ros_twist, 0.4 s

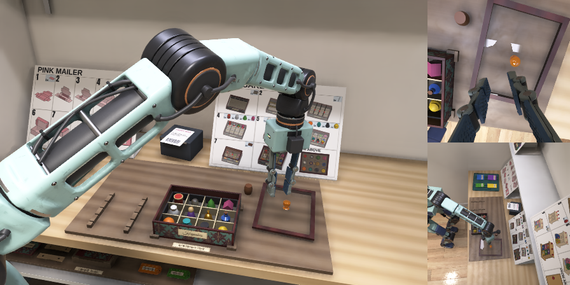R 601 -294 110, -1 1 -100, 58 -81 -2, 32. Base. Camera -121 -385 626, 82 31 -48, 36 -93 2

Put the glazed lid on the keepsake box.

twist: {linear: {x: 0.061, y: -0.055, z: -0.070}, angular: {x: -0.02, y: 0.00, z: -0.17}}
gripper: {position: 0.032}
cmd_vel: {linear: {x: 0.000, y: 0.000}, angular: {z: 0.000}}
